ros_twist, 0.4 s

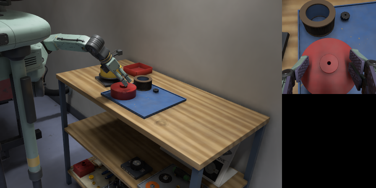R 641 -174 99, 57 -24 -79, -39 -92 0, 73. Base. Camera -409 -930 607, 78 47 -41, 54 -84 5

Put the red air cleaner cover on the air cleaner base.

twist: {linear: {x: 0.006, y: -0.004, z: -0.036}, angular: {x: 0.00, y: 0.00, z: 0.00}}
gripper: {position: 0.056}
cmd_vel: {linear: {x: 0.000, y: 0.000}, angular: {z: 0.000}}
